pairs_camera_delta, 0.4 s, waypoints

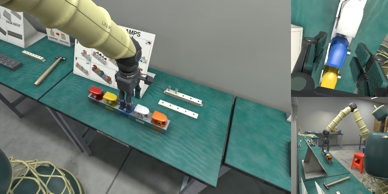R -62 11 673, -3 63 77, -44 69 -58, 55. Base. Camera 637, 1 -64 -77

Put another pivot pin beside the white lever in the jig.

position x=+61 y=-61 z=-27 rotation rx=+8.2 ry=-13.2 rz=+11.1 grip=-13 | base forward=+0 left=+0 turn_left=+0.0
